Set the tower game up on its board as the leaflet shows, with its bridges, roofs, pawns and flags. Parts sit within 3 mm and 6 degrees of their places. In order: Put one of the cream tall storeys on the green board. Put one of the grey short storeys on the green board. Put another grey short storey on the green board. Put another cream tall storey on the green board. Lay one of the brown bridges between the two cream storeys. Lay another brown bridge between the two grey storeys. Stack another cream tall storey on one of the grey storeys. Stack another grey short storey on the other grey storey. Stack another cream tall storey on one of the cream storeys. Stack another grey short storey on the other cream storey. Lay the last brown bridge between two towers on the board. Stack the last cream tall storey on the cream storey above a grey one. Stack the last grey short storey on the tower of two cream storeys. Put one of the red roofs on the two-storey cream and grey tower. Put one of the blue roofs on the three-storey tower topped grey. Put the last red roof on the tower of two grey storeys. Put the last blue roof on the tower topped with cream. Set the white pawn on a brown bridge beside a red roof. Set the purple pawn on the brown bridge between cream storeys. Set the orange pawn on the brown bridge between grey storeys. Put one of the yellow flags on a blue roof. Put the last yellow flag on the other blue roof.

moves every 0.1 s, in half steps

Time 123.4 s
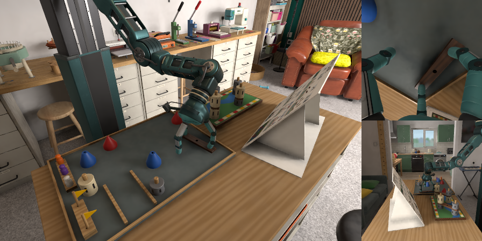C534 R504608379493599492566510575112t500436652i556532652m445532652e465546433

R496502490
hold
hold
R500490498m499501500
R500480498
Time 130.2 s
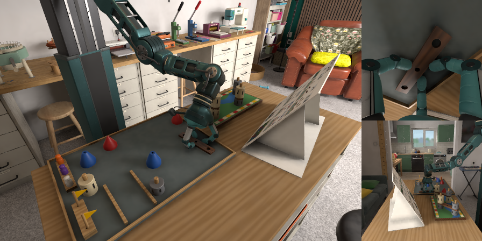C534 R510614385500600500567500575034t500471636i521512635m481511636e467544433

R500502500i496498499
hold
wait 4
R500490500
R500474502498498498500
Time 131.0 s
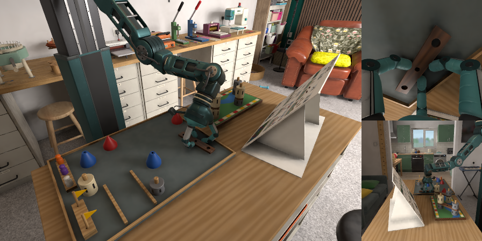C534 R510613385500600500567500575033t500471637i520512636m481511636e467544433

R504446506496498496500
R507424516496496496500i498498498m503496497
R518408535494490492500i498498498m503496497
R527406555492482490500i498498498m503496497
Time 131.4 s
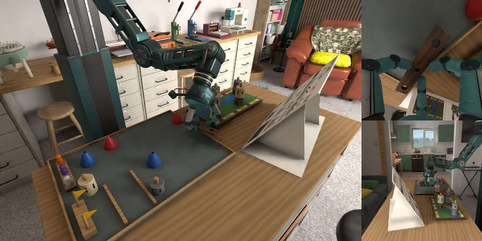C534 R512596390505600496562500578033t500471637i520512636m481511636e464548438

R538414574491476488500i498498499m503496498
R546426586491474488500i498498499m503496498
R550442594493470488500i498498499m503496498
R553452598496468490500i498498498m503496497
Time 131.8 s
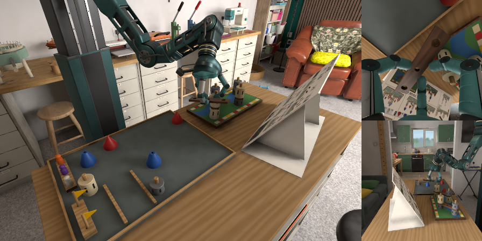C534 R523581409515598491545501589033t500471637i520512636m481511636e464551448

R555464604496468492500i498498498m503496497
R559472605498468496500i498498499m503496497
R561482607502466504500i498498499m503496498
R561492607505466512500i499498499m503496498
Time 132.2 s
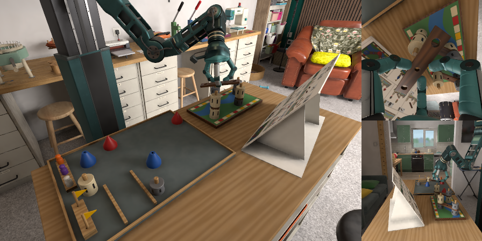C534 R535576432517598495522501598033t500471637i520512636m481511636e469550458

R561502605505466518500t500506497i499498499m503496498
R557510599503468520500i499498499m502496498
R546520582503474518500i499498499m502495497
R533528559503482514500i499498499m502495497
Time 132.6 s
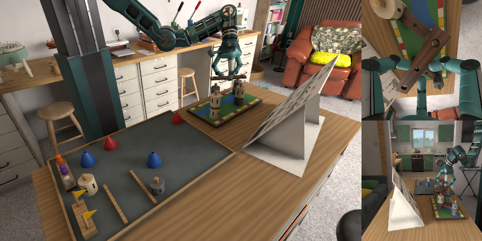C534 R546579452503600499501501600033t500471637i520512636m481511636e480541467

R517528529502490508500i499498499m502495497
R506522508502496504500i499498499m502495498
R500516498i499497499m502495498
R500510496i499497499m502495498
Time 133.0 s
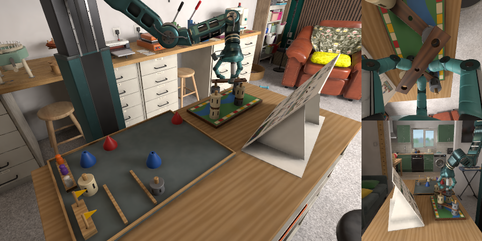C534 R547584454500600500497500600033t500471637i520512636m481511636e482538469

Ri499497499m502495498
Ri499497499m502495498
Ri499497499m502495498
Ri499497499m502495498
Ri499497499m502495498
R500504500i499497499m502495498
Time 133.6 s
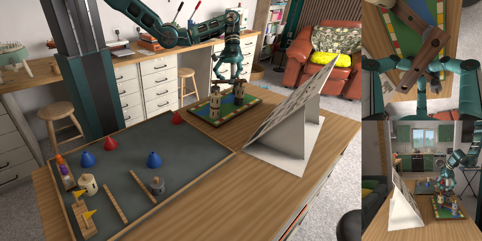C534 R547584454500600500498500600033t500471637i520512636m481511636e482538468

R500510502500502500500i500497499m502496498
R500512502i500497499m502496498
R500510500i500497499m502496498
R500508498i500497499m502496498
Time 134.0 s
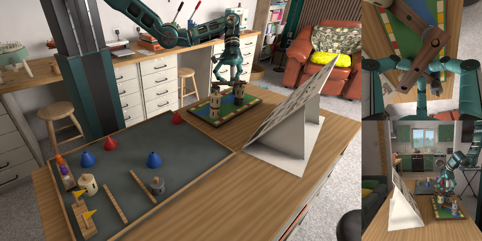C534 R547587454500600500498500600033t500471637i520512636m481511636e482538469

R498508498i500497499m502496498
R498510500i500497499m502496498
R500510500i500497499m502496498
R500508500i500497499m502496498
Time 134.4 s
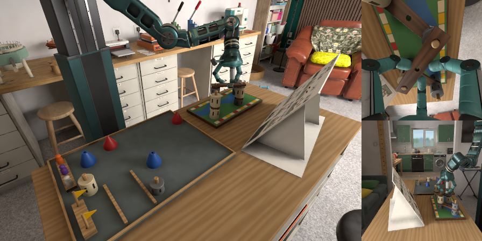C534 R547589454500600500498500600033t500471637i520512636m481511636e481539468

R500508500i500497499m502496498
R500510500i500497499m502496498
R500510500i500497499m502496498
R500508500i500497500m503496498
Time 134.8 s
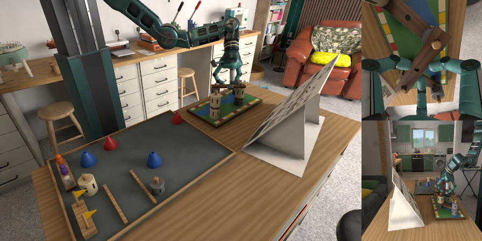C534 R547590454500600500498500600033t500471637i520512635m481511636e481539468

R500500500t500507497i500497500m502496498
Ri500497500m502496498
Ri500497500m502496498
Ri500497499m502496498
Ri500497499m502496498
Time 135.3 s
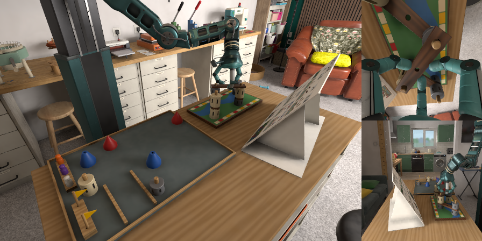C534 R547590454500600500498500600033t500471636i520512636m481511636e481539468

Ri500497499m502496498
Rt500506497i500497499m502496498
Rt500503499i500499500m501498499
Rt500499500m499500500
Ri501501500
Rt500498500i502501500m498501500
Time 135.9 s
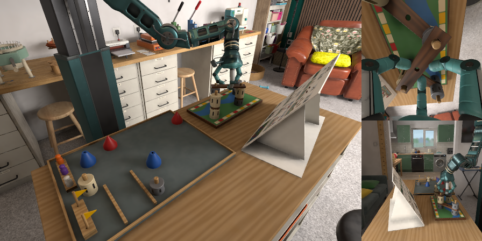C534 R547590454500600500498500600035t500469637i520512636m481511636e481539468

Rt500498500i503502500m497501500
Rt500497499i504502500m496502500
Rt500496502i506503500m492504500
Rt500499501
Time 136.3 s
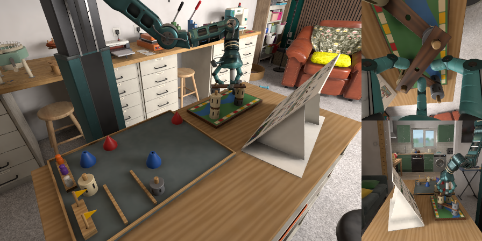C534 R547590454500600500498500600043t500466637i524514636m477513636e481539468

Rt500501500i503502501
hold
R500494500
R500486500
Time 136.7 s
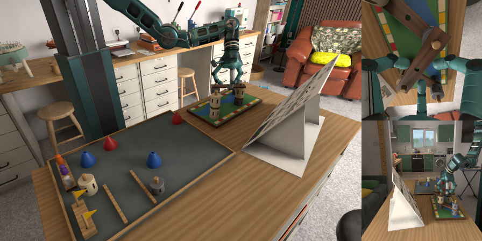C534 R547590454500600500498500600048t500467637i528516637m472516636e481539468

R500470500t500501500
R500456498
R500456498
R498466500
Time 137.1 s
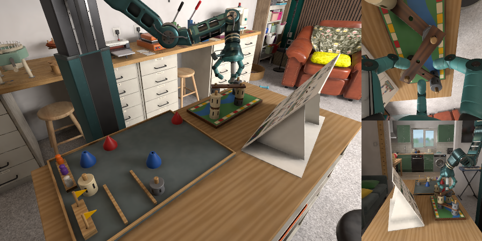C534 R547583454500600500498500600048t500468637i528516637m472516636e482538468

R498480500
hold
hold
hold
Rt500497502i503502502m498501503
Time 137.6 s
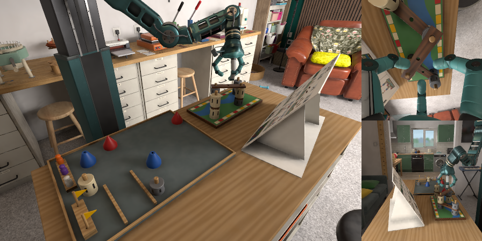C534 R547580454500600500498500600048t500468637i528516637m472516636e483537468

Rt500486511i513507511m487507512
Rt500471516i529517517m471517517
Rt500460513i539523513m461523513
Rt500463506i529517506m471517506
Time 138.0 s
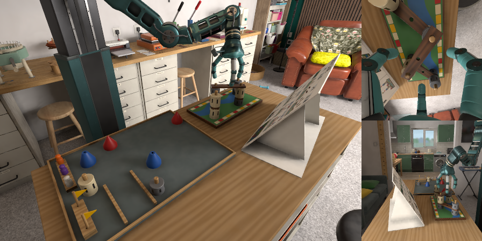C534 R547580454500600500498500600121t500434653i560535654m440535654e483537468

Rt500475500i519511499m480511499
hold
hold
hold
